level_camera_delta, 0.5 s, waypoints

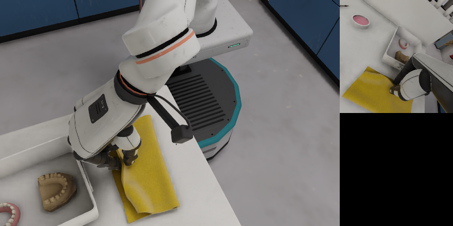R -75 569 264, 17 98 6, -94 18 -30, 0, tips 21 52 178, 24 72 178, 9 64 89, -14 61 80, -31 60 72. Camera 600, 3 83 56, 100 -4 0

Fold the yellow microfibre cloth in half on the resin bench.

R505497502498500508500t502517495i503487495m500500500r500500500l500500500
